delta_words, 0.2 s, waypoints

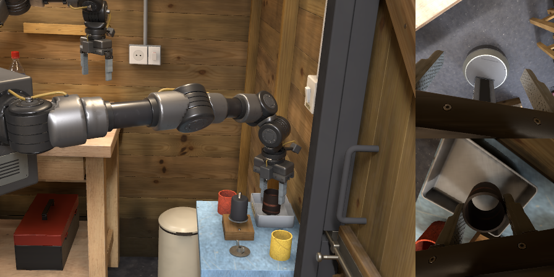R 224 657 1382, 8 99 9, 75 0 -66, 52. L -357 397 1733, 0 100 0, 78 0 -62, 110. Camera 730, 2 33 94, 100 -5 0

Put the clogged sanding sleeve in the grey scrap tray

R down 18 tipaway 0 close 3 L left 1 near 1
